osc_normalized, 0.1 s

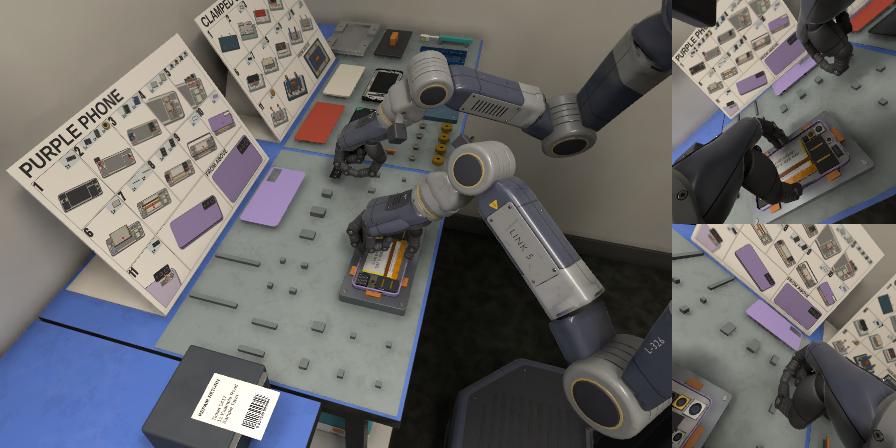R 537 -151 50, -1 0 -100, 100 1 -1, 0, tips 18 39 106, 20 50 107, 6 44 65, -10 42 57, -22 41 52. L 445 1 40, 3 0 -100, -100 0 -3, 62, tips 15 -8 125, 23 -85 125, 6 -85 125, -10 -40 66, -22 -39 60. Base. Camera 346 537 636, 23 -67 -71, -95 -30 -3

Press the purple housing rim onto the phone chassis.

[0.000, 0.000, 0.000, 0.000, 0.000, 0.000, 1.00, 0.000, 0.000, 0.000, 0.000, 0.000, 0.000, 0.000, 0.000, 0.000, 0.000, 0.000, 0.000, 0.000, 0.000, 0.000, 0.000, 0.000, 0.000, 0.003, 0.009, -0.002, -0.32, 0.000, 0.000, 0.000, 0.000, 0.000, 0.000, 0.000, 0.000, 0.000, 0.000, 0.000, 0.000, 0.000, 0.000, 0.000, 0.000, 0.000, 0.000]
